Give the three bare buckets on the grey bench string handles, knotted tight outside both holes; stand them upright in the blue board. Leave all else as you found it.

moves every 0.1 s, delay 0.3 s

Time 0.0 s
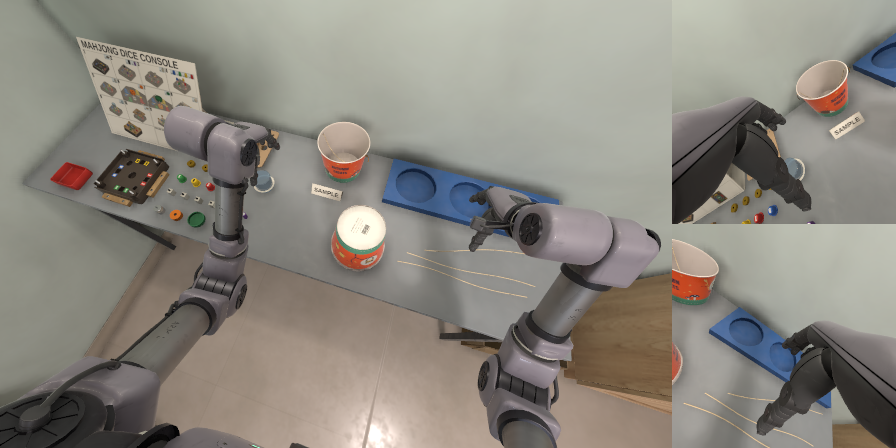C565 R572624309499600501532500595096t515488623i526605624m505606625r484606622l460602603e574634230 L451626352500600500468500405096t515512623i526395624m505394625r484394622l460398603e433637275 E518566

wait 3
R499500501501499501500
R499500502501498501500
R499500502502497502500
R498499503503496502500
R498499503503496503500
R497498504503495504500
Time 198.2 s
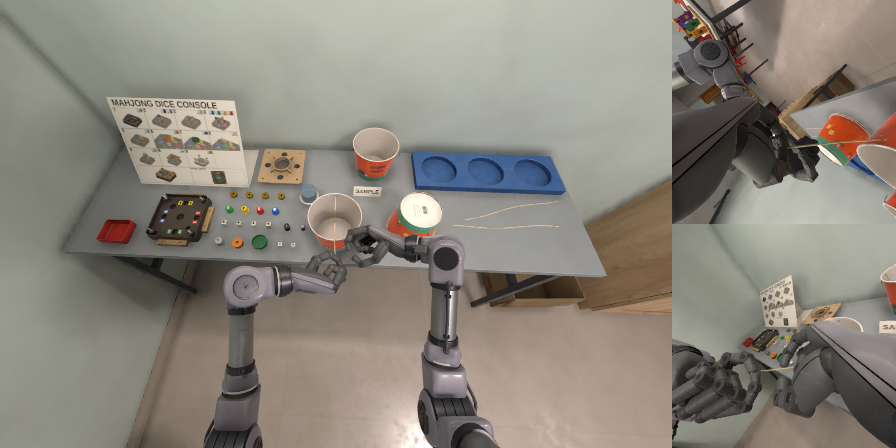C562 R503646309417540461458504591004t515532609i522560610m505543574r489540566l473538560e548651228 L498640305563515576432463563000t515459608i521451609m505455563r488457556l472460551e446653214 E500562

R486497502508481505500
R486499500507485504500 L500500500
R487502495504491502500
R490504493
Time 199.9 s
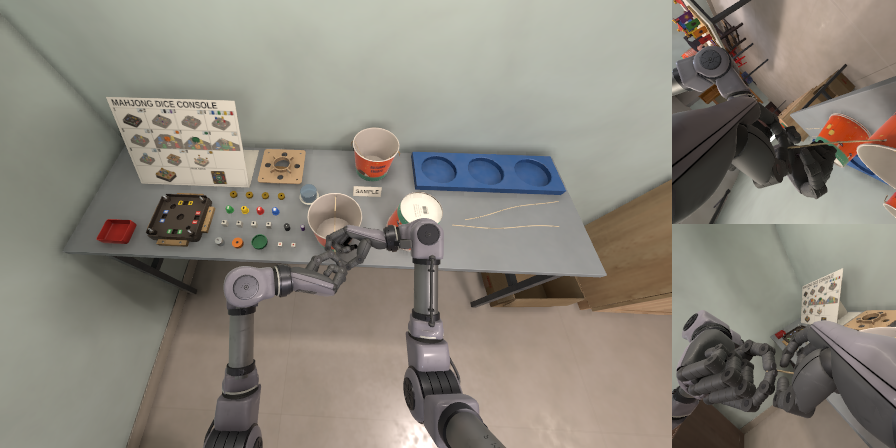C562 R493646306430540441432487572005t515532609i522560610m505543574r489540566l473538560e541647238 L498640305563514576432463563000t515459608i521451609m505455563r488457556l472460551e446653214 E500562

hold
Rt500504499i499494499
Rt500503499i499494499
Rt500503500
Rt500503500i499495499
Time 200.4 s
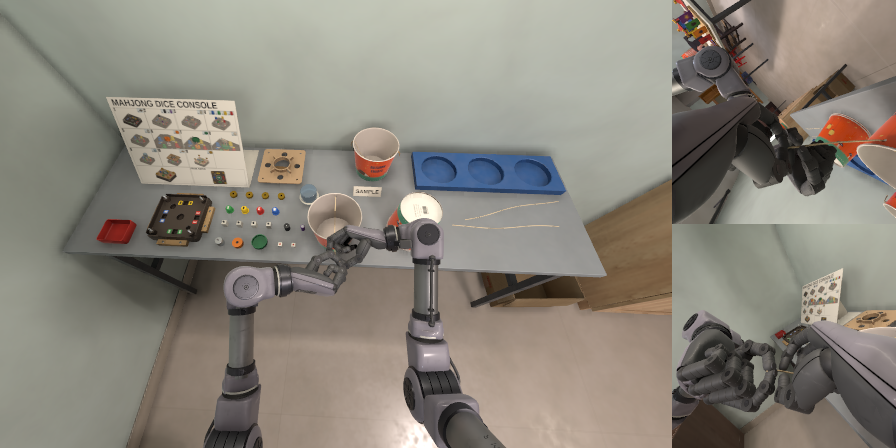C562 R493646306430540441432487572000t515537609i522555610m505543574r489540566l473538560e541647238 L498640305563514576432463563000t515459608i521451609m505455563r488457556l472460551e446653214 E500562

Rt500504500i499495498
Rt500505499
hold
Rt501502499i500498499
Rt501504498i500496497m500500498r500501499l500500498
Rt501505497i500495496m500500497r500500497
Rm500500497l500500497 Lt502495497i500505496m500500501
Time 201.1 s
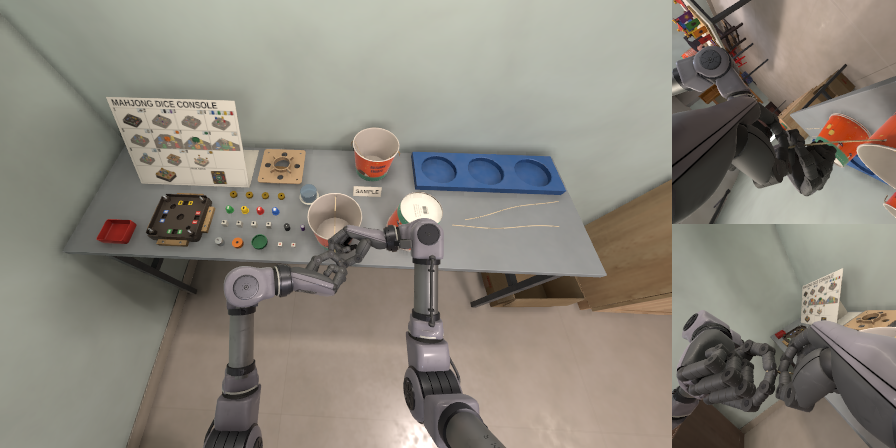C562 R493646306430540441432487572000t515541609i521549610m505543574r489540566l473538559e541647238 L498640305563514576432463563000t515459608i521451609m505455563r488457556l472460551e446653214 E500562

Rm500500497r500500497 Lt501500499i500499499m500501505r500502504l500501503
Rm500500497r500500497l500500498 Lt501506500i501491500m500501509r500501505l501502507
Rm500500497l500500498 Lt500508501i501489501m500499508r500503508l500501506
Rm500500497r500500497l500500498 Lt501509501i501490501m500500506r500502507l500501505
Rm500500497l500500498 Lt500505501m500500504r500501505l500501503
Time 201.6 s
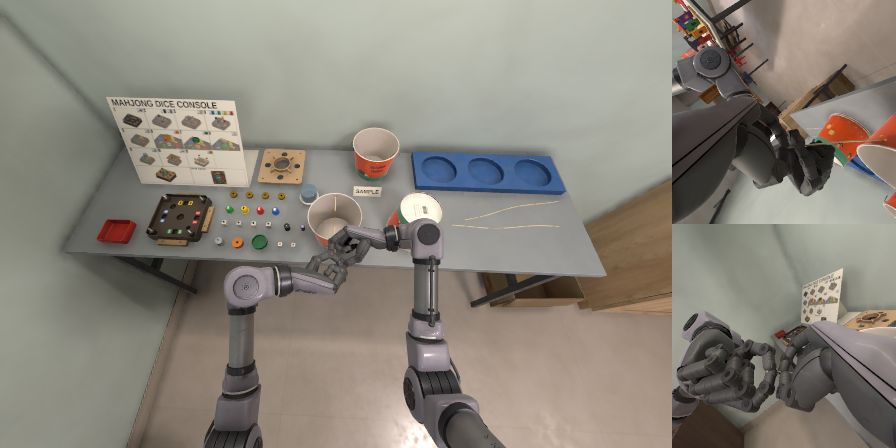C562 R493646306430540441432487572000t515541608i521549609m505543570r489540562l473538556e541647238 L498640305563514576432463563000t515460608i521449609m505456567r488458559l473461554e446653214 E500562

Rm500500497r500501498l500501498 Lt500502500i500499500
hold
Rm500501498r500501499
Rr500501499l500501499 Lt500499500
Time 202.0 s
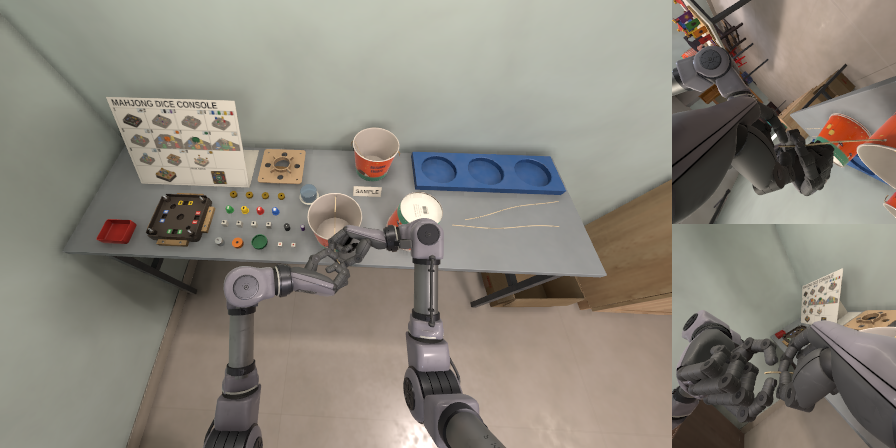C562 R493646306430540441432487572000t515541608i521549609m505543566r489540559l473538554e541647238 L498640305563514576432463563005t516468609i522439610m505456574r489460566l473463559e446653214 E500562

Rr500501499
hold
L499500499
L497499496
R500500500500501500500 L492499493503501501500
R501500500499503499500 L487501491508503503500
R503501500497507497500 L482504493517506506500
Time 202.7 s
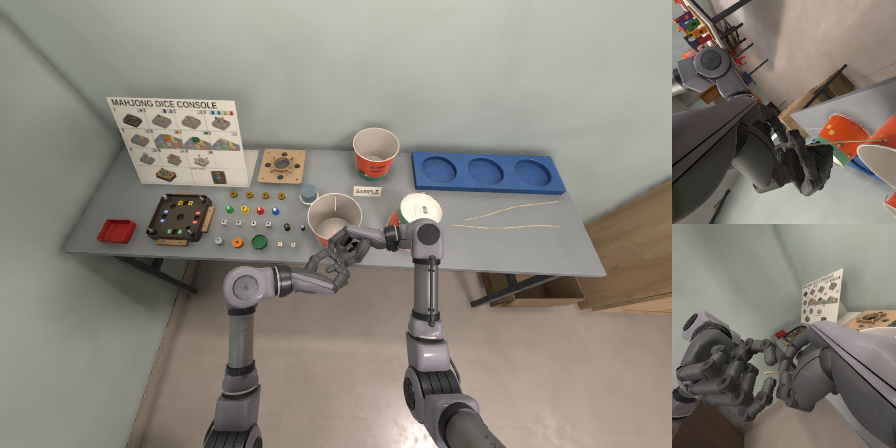C562 R493646306430540441432487572000t515541608i521549609m505544564r488542557l472539552e541647238 L497640304563514576432463563004t516467609i522440609m505456574r489460566l473463560e445653213 E500562

R504500500495511495500 L478507499527510509500
R505500500495512494500 L479510504534514511500
R505500500495510494500 L481511507537515514500
R505501500496506495500 L486511508539515516500
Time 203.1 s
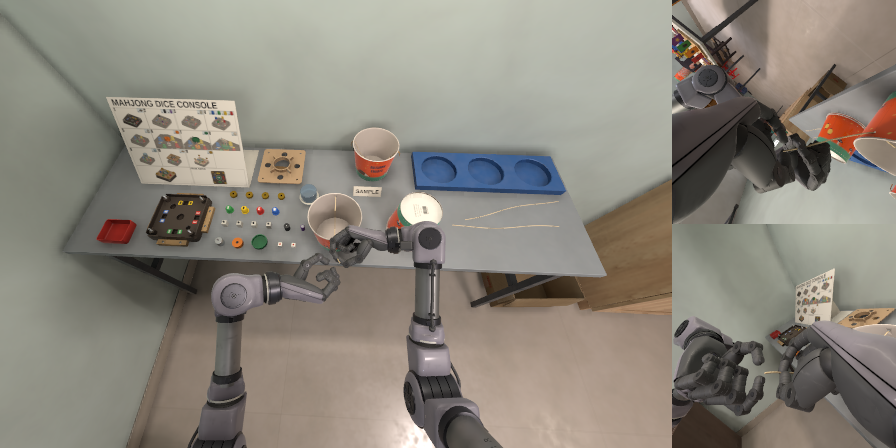C562 R494647306427541445437492577000t515541608i521549609m505544564r488542557l472539552e541648236 L492640302568505574439448560004t516467609i522440609m505456574r489460566l473463560e439654210 E500562

R504501501498502497500 L491511508539514518500
R503500501501498498500 L496511508538513519500
R503500501501496498500 L499510508538513519500
R503500501501495499500 L499510508538513520500
